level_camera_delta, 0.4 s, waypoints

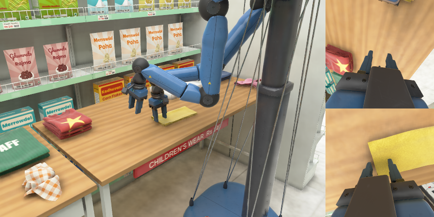R -21 623 1320, 9 99 6, 78 -11 62, 47. L -140 511 1189, -18 97 19, 68 26 -69, 40. Base. Camera 1454, -1 40 92, 100 1 0

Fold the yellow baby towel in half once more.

R500513500500500500500 L500500500500500500500 B500500500
